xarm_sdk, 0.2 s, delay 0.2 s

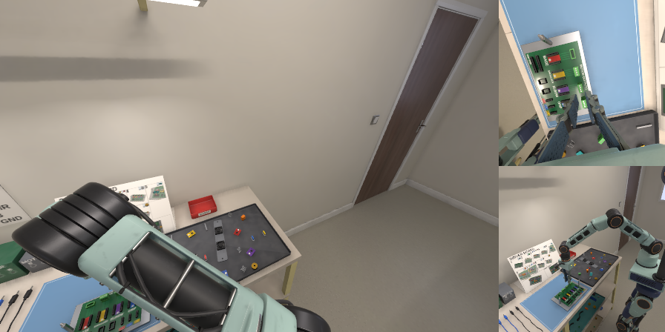R 476 385 93, 0 -1 -100, 100 3 0, 19. Base. Camera 1 96 742, 78 -38 -51, -44 -90 0
arm.set_servo_cartesian([475.7, 384.9, 92.6, -179.8, 0.3, 91.6])
arm.set_gripper_position(119)
base.move(0.0, 0.0, 0.0)

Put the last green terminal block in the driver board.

arm.set_servo_cartesian([483.0, 321.9, 101.0, -179.9, 0.3, 106.2])
arm.set_gripper_position(172)
base.move(0.1, 0.1, 0.0)
